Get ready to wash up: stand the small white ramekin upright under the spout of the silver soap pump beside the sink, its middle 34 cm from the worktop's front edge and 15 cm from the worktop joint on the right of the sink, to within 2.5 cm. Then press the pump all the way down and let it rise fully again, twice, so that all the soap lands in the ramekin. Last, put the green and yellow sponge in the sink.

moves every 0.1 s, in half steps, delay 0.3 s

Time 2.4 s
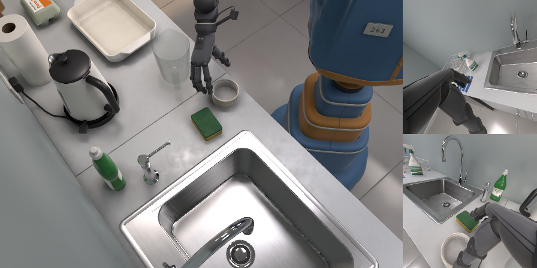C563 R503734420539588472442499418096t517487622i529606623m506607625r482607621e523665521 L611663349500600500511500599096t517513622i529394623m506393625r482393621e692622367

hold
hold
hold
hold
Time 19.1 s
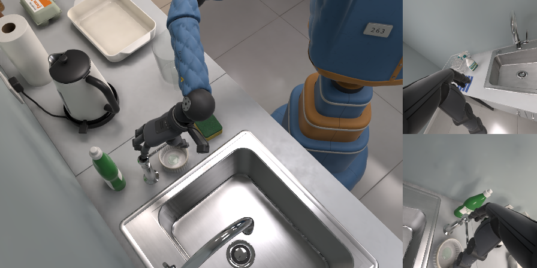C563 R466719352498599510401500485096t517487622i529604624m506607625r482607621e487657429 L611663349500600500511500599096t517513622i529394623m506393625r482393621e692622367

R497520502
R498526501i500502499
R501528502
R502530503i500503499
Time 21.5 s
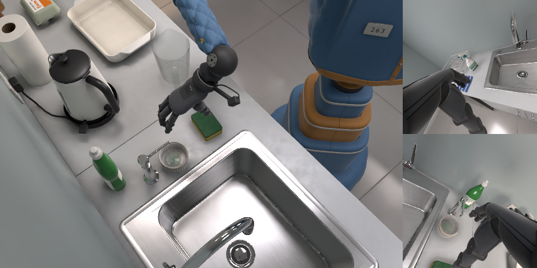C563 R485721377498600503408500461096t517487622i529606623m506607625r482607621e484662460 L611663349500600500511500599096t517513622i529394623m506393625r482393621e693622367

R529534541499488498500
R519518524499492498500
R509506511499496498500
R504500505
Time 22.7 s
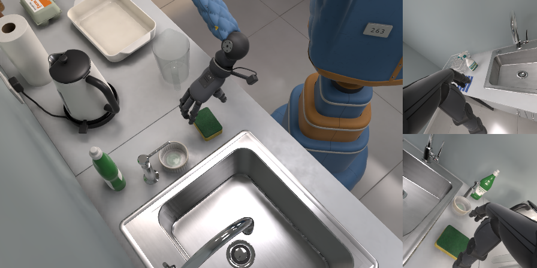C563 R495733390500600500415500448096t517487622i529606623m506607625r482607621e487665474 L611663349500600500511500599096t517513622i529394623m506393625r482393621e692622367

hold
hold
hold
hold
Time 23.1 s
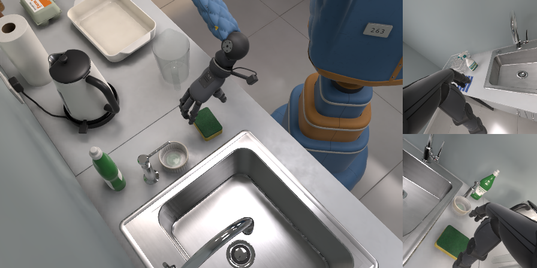C563 R495733390500600500415500448096t517487622i529606623m506607625r482607621e487665474 L611663349500600500511500599096t517513622i529394623m506393625r482393621e692622367

hold
hold
hold
hold
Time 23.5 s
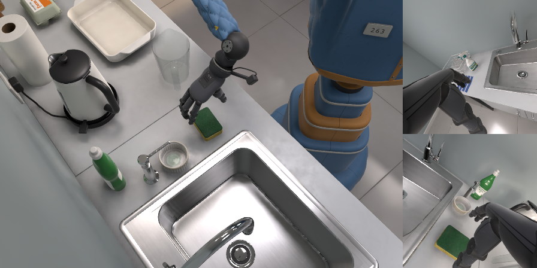C563 R495733390500600500415500448096t517487622i529606623m506607625r482607621e487665474 L611663349500600500511500599096t517513622i529394623m506393625r482393621e692622367

hold
hold
hold
hold
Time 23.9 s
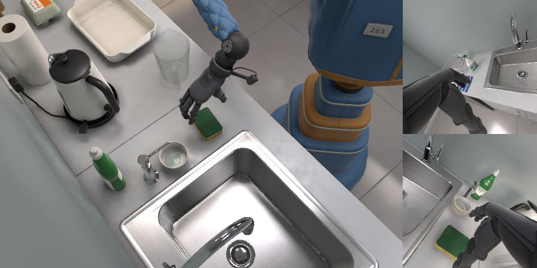C563 R495733390500600500415500448096t517487622i529606623m506607625r482607621e487665474 L611663349500600500511500599096t517513622i529394623m506393625r482393621e692622367

hold
hold
hold
hold
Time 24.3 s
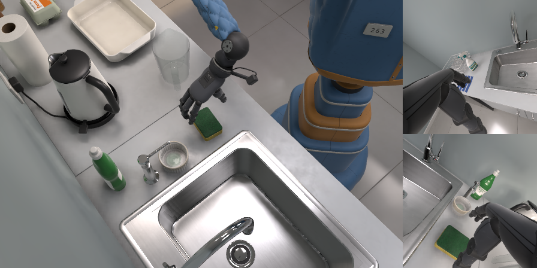C563 R495733390500600500415500448096t517487622i529606623m506607625r482607621e487665474 L611663349500600500511500599096t517513622i529394623m506393625r482393621e692622367

hold
hold
hold
hold
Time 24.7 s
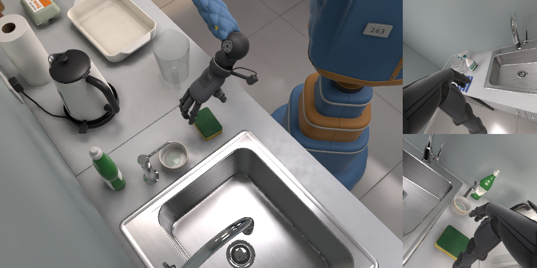C563 R495733390500600500415500448096t517487622i529606623m506607625r482607621e487665474 L611663349500600500511500599096t517513622i529394623m506393625r482393621e692622367

hold
hold
R501500502t500504502i500496502m500496500r500498500
R502518503t500503501i500498501m500498500
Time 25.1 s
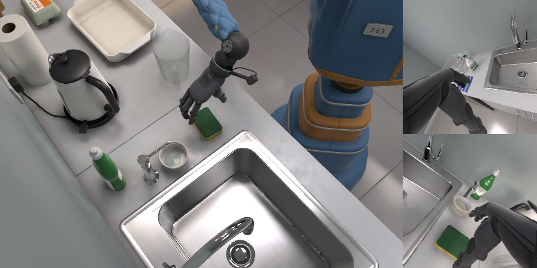C563 R495733390500600500415500448096t517487622i529606623m506607625r482607621e487665474 L611663349500600500511500599096t517513622i529394623m506393625r482393621e692622367

R502540503t500504501i499495501m500498500r500498500
R501556502t500503501i500497501r500496500
R501564502t500507502i500494501m500498500r501493500
R502554503t500504500i500496500m500495500r500497500
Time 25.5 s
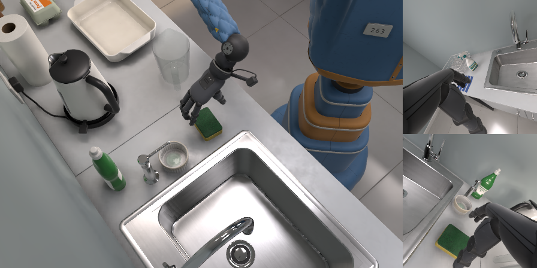C563 R495738390500600500415500448096t517490623i529603624m506604625r482605621e486665472 L611663349500600500511500599096t517513622i529394623m506393625r482393621e692622367

R502540503t500506500i500496500r500496500
R502530503i500498499m500495500r500497500
R503524500t500499500i500500499m500499500
R502512503t500504501i500496500m500497500
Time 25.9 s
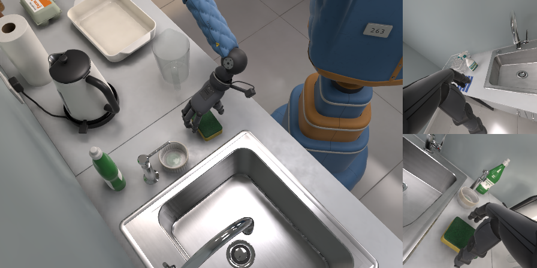C563 R495751390500600500415500448086t517496624i528597625m506601625r483600621e485665465 L611663349500600500511500599096t517513622i529394623m506393625r482393621e692622367

R501500502t499500500i500500501
Rt500501500i500500501
Rt500499499i500496500m500498500r500498500
Rt500506500i499490500m500493500r501492500
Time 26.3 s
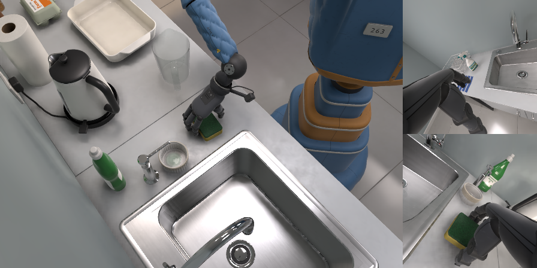C563 R495754390500600500415500448081t517499624i528595625m506597625r483597621e485665463 L611663349500600500511500599096t517513622i529394623m506393625r482393621e692622367

Rt500511500m500488500r501489500
Rt500512500i499490500m500488500r501489500
Rt500510500i499492500m500489500r501490500
Rt500503500i500497500m500495500r500495500
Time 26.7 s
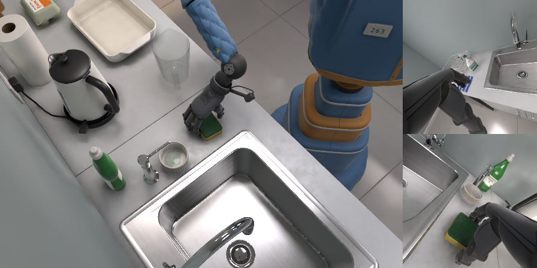C563 R495754390500600500415500448070t517503624i527587625m506591625r484590621e485665463 L611663349500600500511500599096t517513622i529394623m506393625r482393621e692622367

Rt500503500i500496500m500495500r500496500
hold
hold
Rt500504500
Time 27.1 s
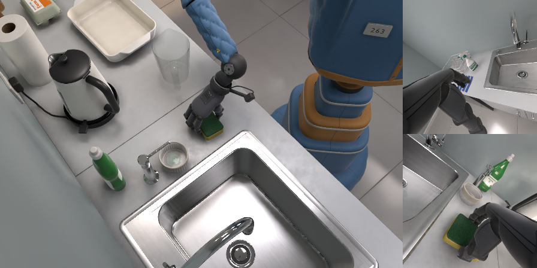C563 R495754390500600500415500448058t517508624i527583625m506582625r484582621e485665463 L611663349500600500511500599096t517513622i529394623m506393625r482393621e692622367

hold
hold
Rt500505500
hold
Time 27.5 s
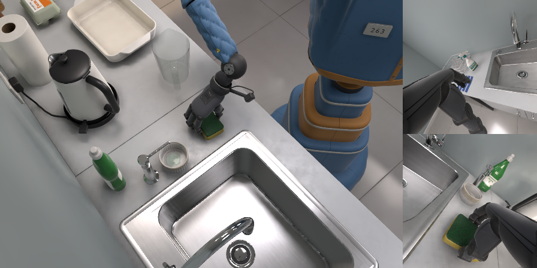C563 R495754390500600500415500448057t517508624i527581625m506581625r484581621e485665463 L611663349500600500511500599096t517513622i529394623m506393625r482393621e692622367

hold
Rt500504500r501494500
Rt500508499i500496499m500497499
Rt500512499i500494499m500496499
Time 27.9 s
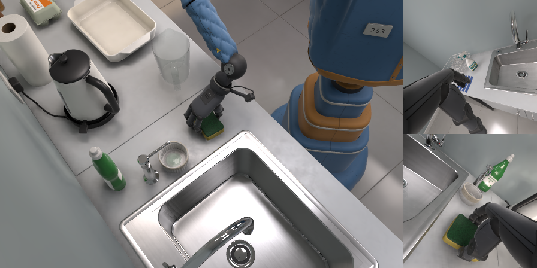C563 R495754390500600500415500448056t517509624i527581625m506581625r484581621e485665463 L611663349500600500511500599096t517513622i529394623m506393625r482393621e692622367

Ri500493499m500496499r500496499
Rt500511500i500494500m500495500r500495499
Rt500508500
Rt500506500r500495500
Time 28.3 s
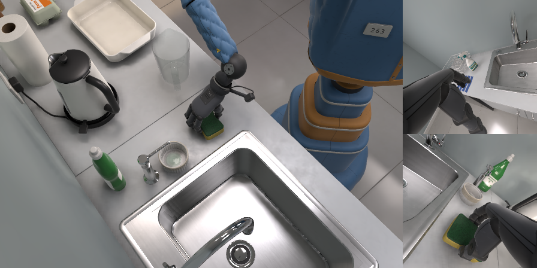C563 R495754390500600500415500448049t517513623i526578625m506579624r485577621e485665463 L611663349500600500511500599096t517513622i529394623m506393625r482393621e692622367

Rt500505500m500496500r500495500
R503494500
R503480498t500510499i500494499m500495499r500496500
R504464492t500512498i499493499
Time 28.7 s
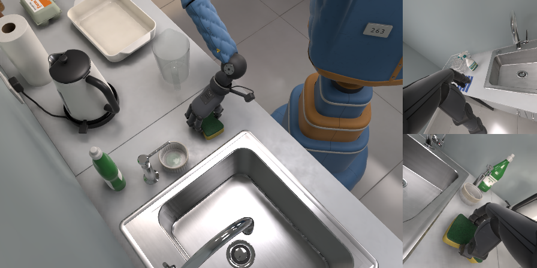C563 R495754390500600500415500448046t517514624i526576625m506577625r485574621e485665463 L611663349500600500511500599096t517513622i529394623m506393625r482393621e692622367

R504460492t500513498m500496499r500497500
R503466495m500496499r500496499
R502480499t500509499
R503492500t500507500m500496500
